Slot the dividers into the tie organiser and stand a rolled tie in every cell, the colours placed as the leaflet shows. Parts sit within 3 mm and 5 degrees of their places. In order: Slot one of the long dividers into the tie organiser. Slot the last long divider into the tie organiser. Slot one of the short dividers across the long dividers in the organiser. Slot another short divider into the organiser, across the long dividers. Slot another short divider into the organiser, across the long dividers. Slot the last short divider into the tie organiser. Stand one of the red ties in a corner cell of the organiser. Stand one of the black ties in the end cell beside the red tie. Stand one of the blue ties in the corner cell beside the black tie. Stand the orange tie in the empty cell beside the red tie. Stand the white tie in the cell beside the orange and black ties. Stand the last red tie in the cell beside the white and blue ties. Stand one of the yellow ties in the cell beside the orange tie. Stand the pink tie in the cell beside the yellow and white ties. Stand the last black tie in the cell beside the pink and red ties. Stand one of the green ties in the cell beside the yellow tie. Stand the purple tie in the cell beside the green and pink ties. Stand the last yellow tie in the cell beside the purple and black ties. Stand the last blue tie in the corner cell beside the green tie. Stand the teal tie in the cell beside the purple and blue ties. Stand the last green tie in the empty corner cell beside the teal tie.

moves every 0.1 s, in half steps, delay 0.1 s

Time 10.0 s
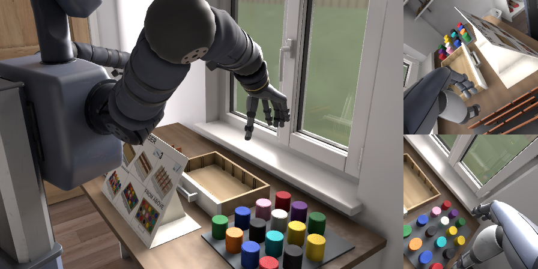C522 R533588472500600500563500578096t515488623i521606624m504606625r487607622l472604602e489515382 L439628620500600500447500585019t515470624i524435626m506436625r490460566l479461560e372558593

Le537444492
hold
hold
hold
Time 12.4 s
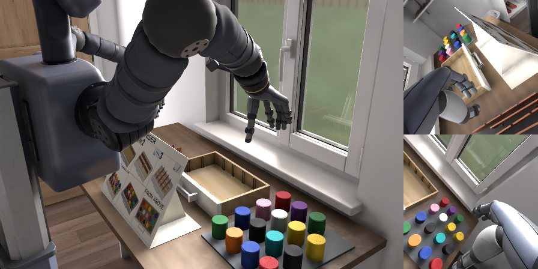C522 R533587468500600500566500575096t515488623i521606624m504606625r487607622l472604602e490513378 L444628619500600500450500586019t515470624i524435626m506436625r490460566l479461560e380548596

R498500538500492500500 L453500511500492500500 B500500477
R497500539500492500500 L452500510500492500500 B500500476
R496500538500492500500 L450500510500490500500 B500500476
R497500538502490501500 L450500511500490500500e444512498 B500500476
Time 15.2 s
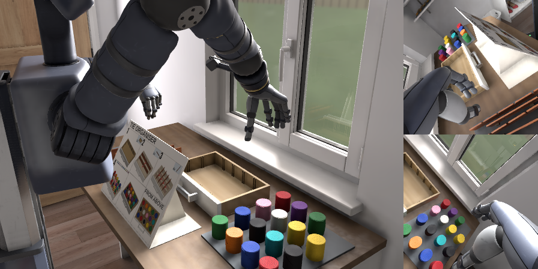C522 R533587470500600500564500577096t515488623i521606624m504606625r487607622l472604602e488505385 L440628619500600500448500585019t515470624i524435626m506436625r490460566l479461560e369575596

R499500504 L494500500
hold
hold
hold
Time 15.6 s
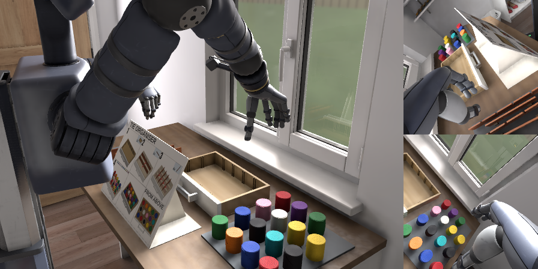C522 R533588471500600500564500577096t515488623i521606624m504606625r487607622l472604602e489505386 L439628620500600500448500585019t515470624i524435626m506436625r490460566l479461560e368576596

hold
E510499
E534498
E567496
E597494
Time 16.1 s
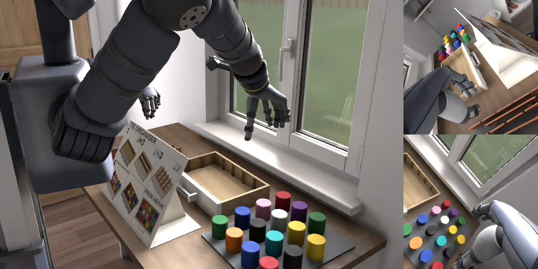C522 R533588471500600500564500577096t515488623i521606624m504606625r487607622l472604602e489505386 L439628619500600500448500585019t515470624i524435626m506436625r490460566l479461560e368576596

E614493
E614493
E595494
E562496
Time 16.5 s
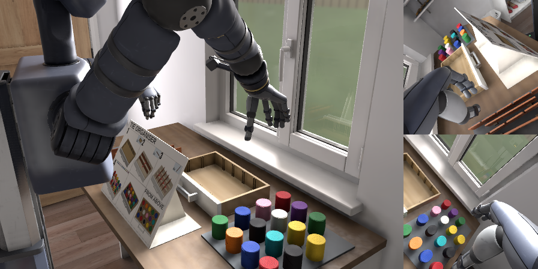C522 R533588471500600500564500577096t515488623i521606624m504606625r487607622l472604602e489505386 L439628620500600500448500585019t515470624i524435626m506436625r490460566l479461560e368576596

hold
hold
hold
hold
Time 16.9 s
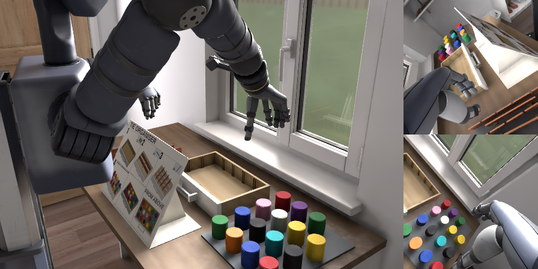C522 R533588471500600500564500577096t515488623i521606624m504606625r487607622l472604602e489505386 L439628620500600500448500585019t515470624i524435626m506436625r490460566l479461560e368576596

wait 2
L499512498t500498500i500503500m500502500
L496526498t500495500i500506500m500504500e497490499
L496540498501498502500m500504500e498484501
L498550497504498502500t500495499i500503499m500502499e502482503
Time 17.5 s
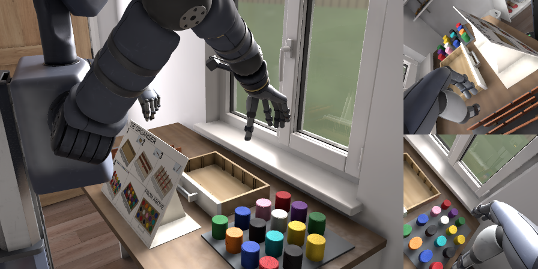C522 R533587471500600500564500577096t515488623i521606624m504606625r487607622l472604602e489505386 L439631619500600500448500585015t515468624i524438626m506438625r490460566l479461560e368575596

L499556496t501485495i499508497m500507497r500500498l500500498e506482506
L500556493503498501500t500497499i500502499m500501499r499500500l500500499e509482506
L498554494503498501500t501493498i499504499m500504499r500500498l500500498e512486507
L498552497503498501500t501489496i499506498m500505498r500500497l500500497e514488507
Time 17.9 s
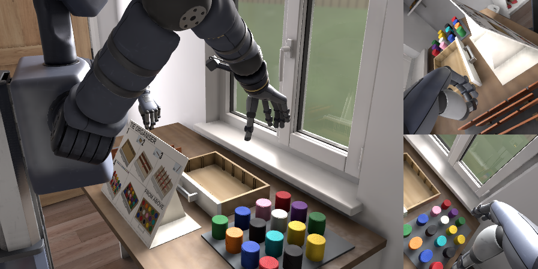C522 R533588471500600500564500577096t515488623i521606624m504606625r487607622l472604602e489505386 L438643618498600502446497584000t516457622i523445624m506444623r490460565l479461559e369571597

L498556497503498501500t501489496i499505498l501500497e519490507
L497558495503498501500t499510503i501495502m500496503r500500502l500500502
L497556495504498502500m500495503r500499503l500500502
L497554495r500500502
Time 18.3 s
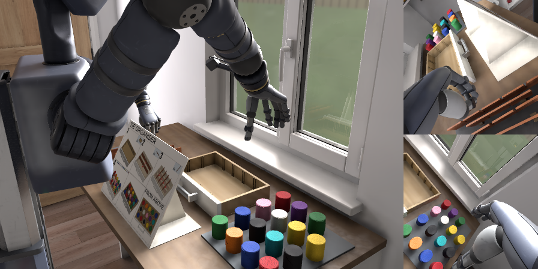C522 R533587471500600500564500577096t515488623i521606624m504606625r487607622l472604602e489504386 L438656617498600504445495584000t516456621i523445624m506446623r490460563l479461557e374568599

L497544495r500500501l500500501e518506505
L498532497503500501500r500500501e508508502
L499516498e503504501
hold
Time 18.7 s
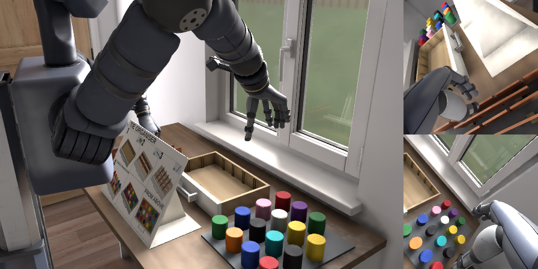C522 R533588471500600500564500577096t515488623i521606624m504606625r487607622l472604602e488506385 L437666617496600506445493583009t515465624i524441626m506441625r490460566l478461559e378569600

hold
hold
L502502499
L501506497
L499510498
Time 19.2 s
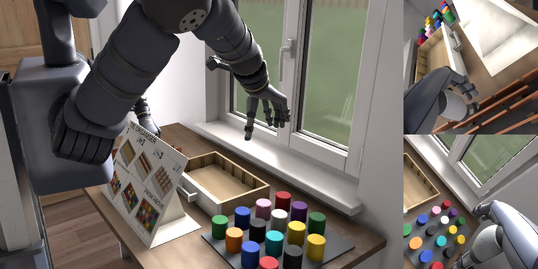C522 R533587471500600500564500577096t515488623i521606624m504606625r487607622l472604602e488506385 L437666617496600506445493583009t515465624i524441626m506441625r490460566l478461559e379569600

L500512500
L501514502
L500514500
L500512500
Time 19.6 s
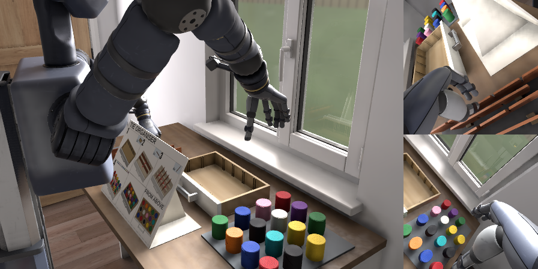C522 R533587471500600500564500577096t515488623i521606624m504606625r487607622l472604602e488506385 L437669617496600506445493583009t515465624i524441626m506441625r490460566l478461559e381569601

L502512499e507508500
L502514499e507510500
L500512500
L500512500
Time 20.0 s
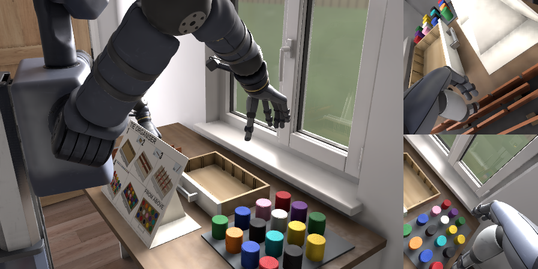C522 R533588471500600500564500577096t515488623i521606624m504606625r487607622l472604602e488507385 L438672616496600506445493583009t515465624i524441626m506441625r490460566l478461559e383570601

L499514498
L501512497
L502506499
Le498506497
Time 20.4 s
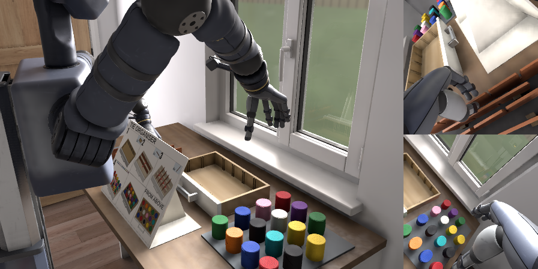C522 R533587471500600500564500577096t515488623i521606624m504606625r487607622l472604602e488506385 L438675616496600506445493583009t515465624i524441626m506441625r490460566l478461559e385570602

hold
hold
L502500499
Lt500496500i500505500m500504500
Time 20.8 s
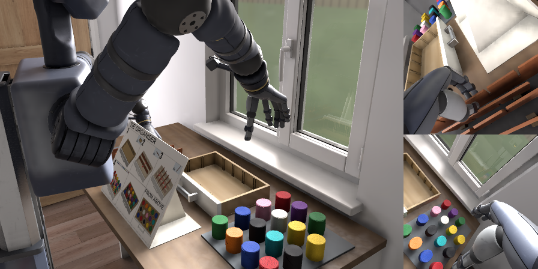C522 R533587471500600500564500577096t515488623i521606624m504606625r487607622l472604602e488506385 L438675616496600506445493583009t515465624i524441626m506441625r490460566l478461559e385571602

L500500500t500495500i500506500m500505500
Lt500495500i500506500m500505500
Li500505499m500505500
Lt502485494i498508496m499506496r500500499
